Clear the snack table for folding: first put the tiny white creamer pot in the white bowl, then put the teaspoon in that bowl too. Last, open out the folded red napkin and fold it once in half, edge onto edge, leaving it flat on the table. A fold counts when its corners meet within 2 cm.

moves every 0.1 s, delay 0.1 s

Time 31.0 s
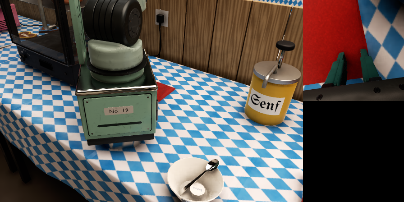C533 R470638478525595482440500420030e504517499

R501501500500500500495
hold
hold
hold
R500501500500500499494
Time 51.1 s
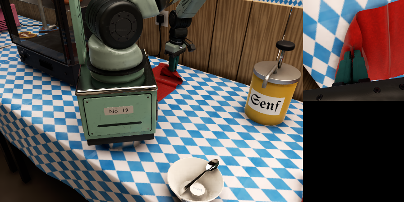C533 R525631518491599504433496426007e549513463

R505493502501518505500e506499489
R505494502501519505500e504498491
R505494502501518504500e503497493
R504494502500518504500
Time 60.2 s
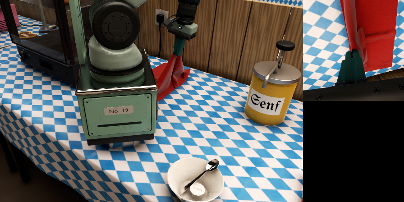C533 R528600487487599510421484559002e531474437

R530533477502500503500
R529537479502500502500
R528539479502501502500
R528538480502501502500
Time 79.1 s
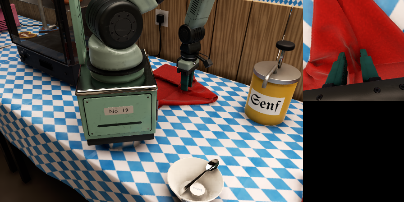C533 R537633483499600501444500417028e545499457

R482499486505491511500
R480502484506490512500
R481503484506490513500
R481503484506490513500
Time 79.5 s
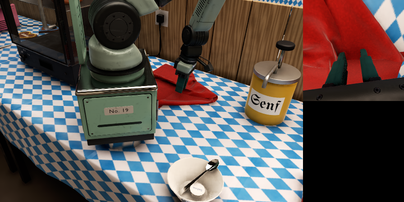C533 R529633476482598507456498410028e552500444

R481503484506490512500
R482503485506491512500
R487505489504493509500
R492509494502496505500
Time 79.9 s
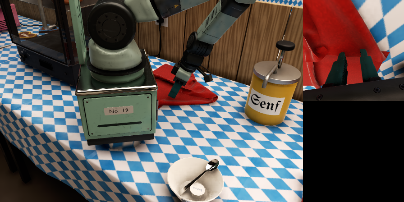C533 R521634470464592512469499405028e562511423

R496511498
R498511498
R495507494
R491502489
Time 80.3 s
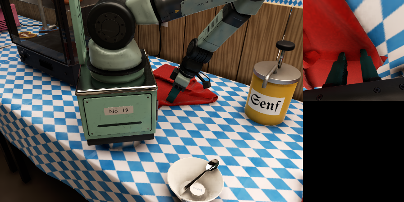C533 R519638468461591512471500404029e564518420

R489501486
R488501487
R488501487500500500500
R490499489
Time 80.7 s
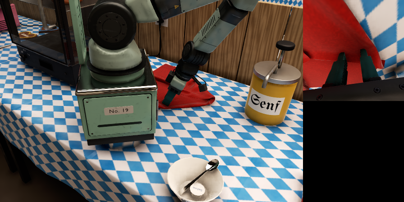C533 R515638463461591512471500404028e563514423

R496490495
R503481501499500499500
R512481507497503494500
R517487512495506490500
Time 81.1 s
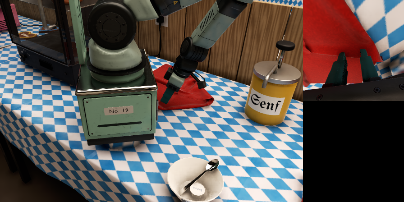C533 R515633461463592511470500405028e561509423

R520490515495507488500e470465550
R521490516495507487500e470471542
R521490516494507486500e478480526
R522490516494507486500
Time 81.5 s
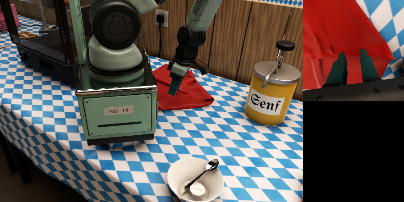C533 R523628468482598507460499408028e550495440

R521490515495507487500
R517491513496506489500
R510495507
R504499502499501498500
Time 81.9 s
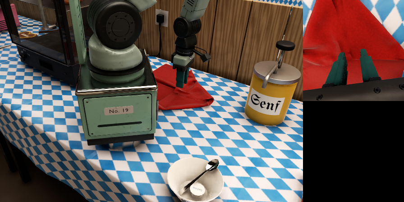C533 R531625474499600501452500412028e543489447

hold
hold
R486506508500501500500
R472513517500502500500
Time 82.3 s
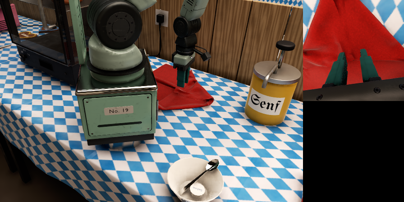C533 R531625474500600500451500413028e542489448

R464518522500503500500
R465519521500504500500
R471521516
R481522510
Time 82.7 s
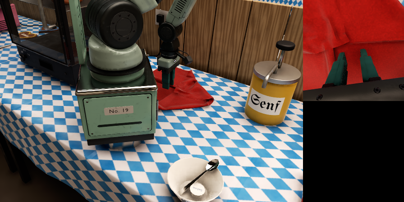C533 R516633483500600500447500415028e542498460

R490519505
R496514501
R496507495
R493502490
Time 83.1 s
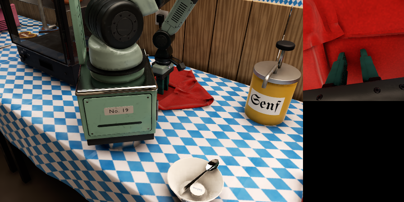C533 R512640484500600500447500415028e545508465

R491502488
R491500488
R495492491
R501482495
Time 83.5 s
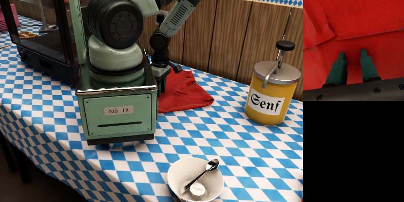C533 R509639480500600500447500415028e547511464

R513478493500499500500
R524480489500498500500
R530482486500497500500
R531483485500497500500
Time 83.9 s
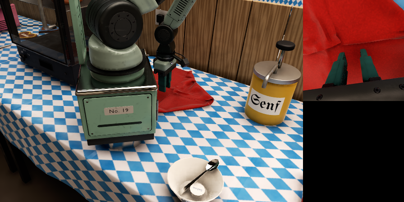C533 R516631476500600500449500414028e545500458

R525486488500498500500
R519489491500498500500
R510494495
hold
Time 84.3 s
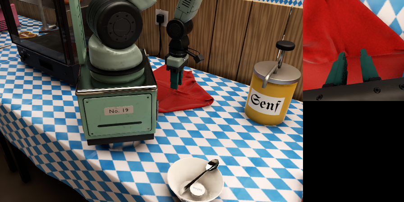C533 R526625471500600500452501412028e541489450

hold
R506509505
R513517511500499500500
R515521513500498500500
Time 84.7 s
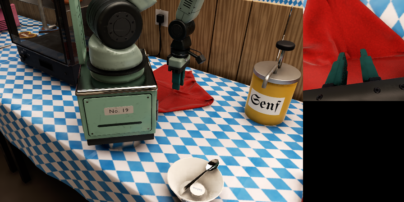C533 R528628473500600500452500412028e541490451

R514520513500498500500
R513519511
R510516508500499500500
R506513505
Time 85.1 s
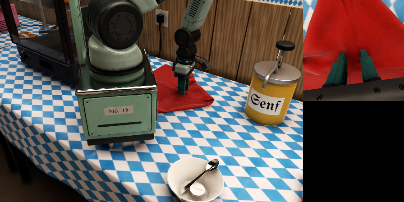C533 R533636478500600500454500411028e545499456

R502510502
R501505501
hold
hold
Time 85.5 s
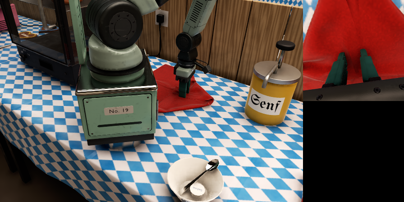C533 R535640479500600500455500411029e547503457

R500500500500500500491
hold
hold
hold
R500500500500500500493
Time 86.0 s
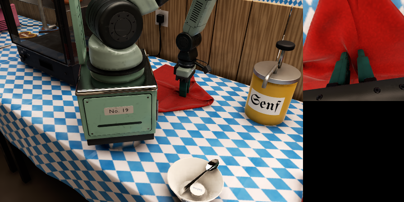C533 R535640479500600500455500411020e547503457

hold
hold
hold
R500500500500500500494
R500500500500500500494
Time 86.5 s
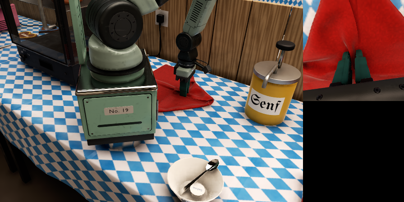C533 R535640479500600500455500411013e547503457

hold
hold
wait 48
R505493501500502500500
R509486502500504501500
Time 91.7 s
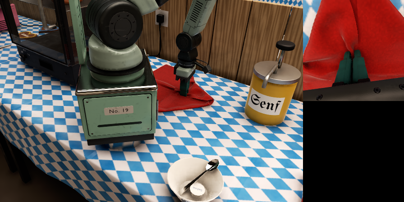C533 R535639479500600500455500411007e547503457

R509485503501508502500
R507488502501511502500
R504493501500508502500
hold
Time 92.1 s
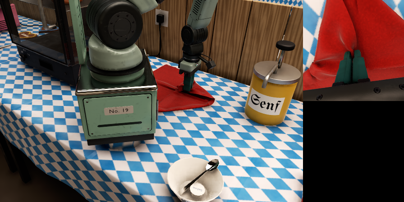C533 R538633480497600501444500417007e545498454

hold
hold
hold
R508492502500508501500
R516483503500515503500
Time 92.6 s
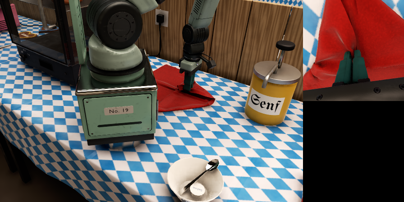C533 R539633480496600501442499418007e546498452

R518480503499518505500
R518480504499518505500
R518480504499518505500
R518481504500518504500
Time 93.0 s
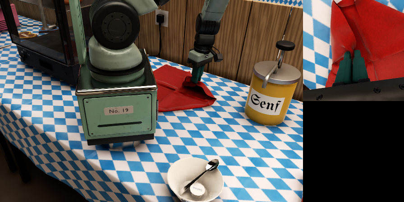C533 R547624481491600502423494437007e551496439

R517484504500518504500
R517485504499519505500
R517486504499518505500
R518487505499518504500
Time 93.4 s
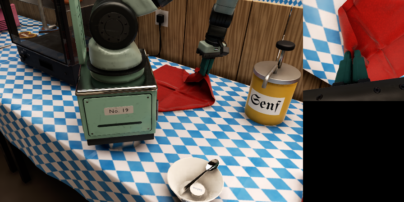C533 R554617483485599504409487461007e553496431

R518492504498518504500
R519497504498518505500
R519505504497518506500
R518511504497518505500
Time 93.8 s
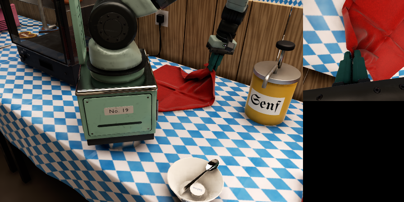C533 R562614485479598506403480487007e555498428

R514513504496517505500
R513512503496517505500
R513513503496517505500
R514515503496517505500
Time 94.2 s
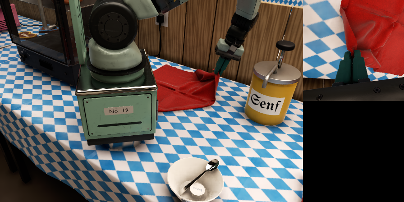C533 R569619487473596507405472514007e558505430

R515517503496517505500
R515517503496517505500
R515518504496518505500
R515517505496517505500
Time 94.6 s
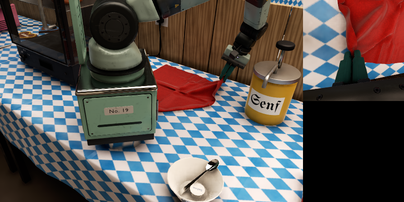C533 R575627488467594509415467540007e562514432

R516517504497512504500
R517517504499508502500
R516517503
R514515503500501500511
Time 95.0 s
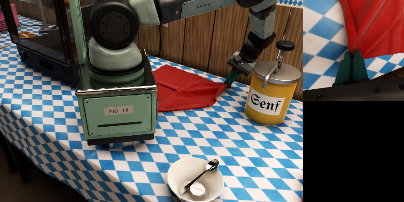C533 R582634490464593511424464555007e564525435

R509510502
hold
hold
R500498499
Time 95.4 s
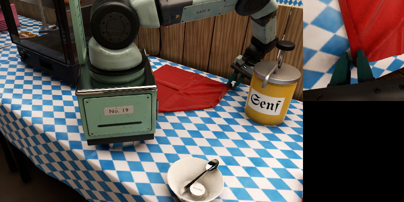C533 R585638491464593511425464555018e565531437

R503488497
R506477496
R502471495499502499500
R494471494497505499504
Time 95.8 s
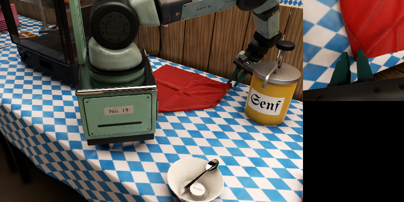C533 R587631489464593511425464555018e565527435

R486478493496510497500
R480486492495514496506e489466495
R476491491494515496500e488467498
R475492490493516496503
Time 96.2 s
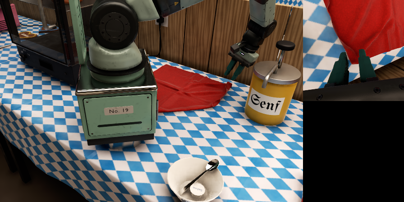C533 R580623486471595510433472569024e561513433

R475493489493516496500
R476494489494515496500
R475495488495515495500
R472496487495516495500
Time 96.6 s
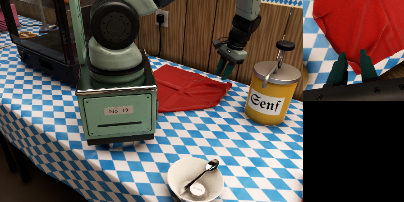C533 R569620481479598507450483585027e554499436

R471498484495516495500
R470500483496516495500
R468501481497516495500
R467503479496516495500
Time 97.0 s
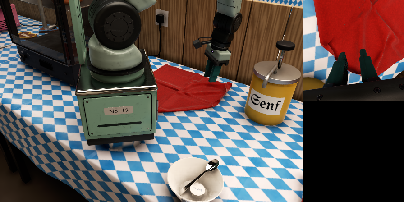C533 R556619474489599505472492596027e544488441

R469504480496516495500
R469504480497516495500
R472503482497514496500
R477502485497511496500
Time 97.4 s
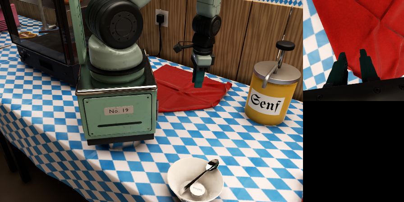C533 R542621465497600502495498600027e534483450

R488501491498506498500
hold
R499500500500500500500
hold
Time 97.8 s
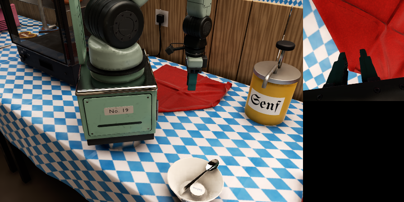C533 R538621462500600500503500600027e530482455

R500500500
R500501500500501500500
R499505503500508500500
R497510507500515500503
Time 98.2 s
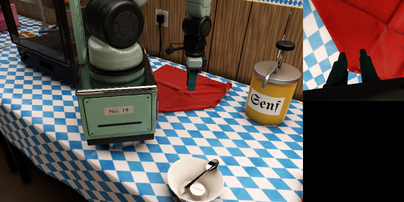C533 R538621462500600500504500600027e530482456

R496512509500519500500
R496512509500519500500
R496512509500520500500
R495513508500519500500
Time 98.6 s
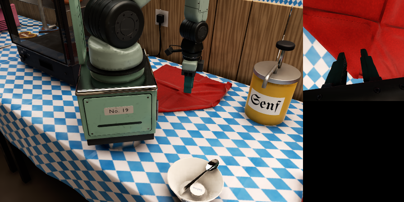C533 R536627466500600500532500595030e531486461

R496512508500519500500
R497513508500518500500
R497517506501513500500
R497521503501507500500
